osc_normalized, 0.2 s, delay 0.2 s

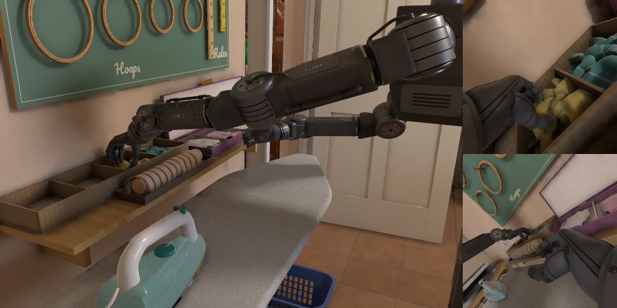R 532 -57 1040, -16 98 -9, 99 16 0, 30, tips 13 18 104, 17 60 105, 4 61 105, -10 61 102, -23 63 91. L 772 254 1008, 24 -2 -97, -97 7 -24, 35, tips 13 -15 105, 18 -63 106, 3 -63 105, -11 -63 102, -23 -65 92. Base. Camera -9 1013 1366, 48 -82 -30, -86 -50 0

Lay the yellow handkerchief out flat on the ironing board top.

[0.000, 0.000, 0.000, 0.000, 0.000, 0.000, 0.26, 0.000, 0.000, 0.000, 0.000, 0.000, 0.000, 0.000, 0.000, 0.000, 0.000, 0.000, 0.000, 0.000, 0.000, 0.000, 0.001, 0.006, -0.008, 0.000, 0.000, 0.000, 0.14, 0.000, 0.000, 0.000, 0.000, 0.000, 0.000, 0.000, 0.000, 0.000, 0.000, 0.000, 0.000, 0.000, 0.000, 0.000, 0.000, 0.000, 0.000]
